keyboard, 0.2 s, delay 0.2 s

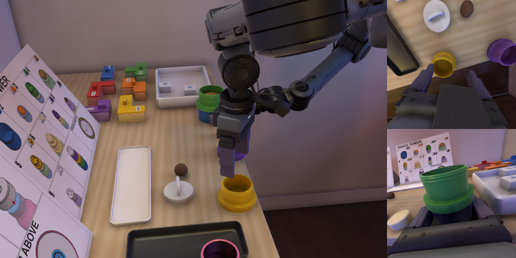R 34 537 1024, -98 9 -18, -18 0 98, 81. L 75 466 668, 0 100 0, 43 0 90, 84. Base. Camera 557, -2 50 86, 100 3 0

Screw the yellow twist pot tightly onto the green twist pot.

R> x9 L> d1 f6 s7 z2
